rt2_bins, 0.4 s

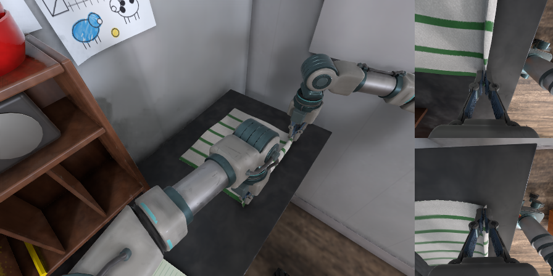R 495 -340 862, 1 0 -100, -98 -17 -1, 3. L 454 -78 861, 0 0 -100, -98 -18 0, 3. Camera 320 113 1358, 54 -37 -76, -64 -77 -8

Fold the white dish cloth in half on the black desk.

0 139 131 150 128 128 128 255 139 131 150 128 128 128 255
